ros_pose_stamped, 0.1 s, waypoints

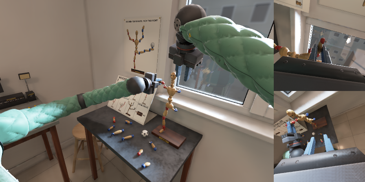R 726 -177 474, 39 16 -91, -8 -97 -21, 29. L 862 22 365, 99 3 -15, 15 1 99, 14. Camera 216 -413 630, 66 63 -39, 70 -72 2
right_pose: {position: {x: 0.7259, y: -0.1771, z: 0.4744}, orientation: {x: -0.975, y: 0.062, z: -0.193, w: 0.094}}
right_gripper: {position: 0.0293}
left_pose: {position: {x: 0.8620, y: 0.0224, z: 0.3647}, orientation: {x: 0.525, y: 0.546, z: 0.468, w: 0.456}}
left_gripper: {position: 0.0144}

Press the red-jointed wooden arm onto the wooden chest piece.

right_pose: {position: {x: 0.7258, y: -0.1769, z: 0.4746}, orientation: {x: -0.974, y: 0.061, z: -0.198, w: 0.092}}
left_pose: {position: {x: 0.8785, y: 0.0158, z: 0.3622}, orientation: {x: 0.506, y: 0.521, z: 0.492, w: 0.480}}
left_gripper: {position: 0.0000}
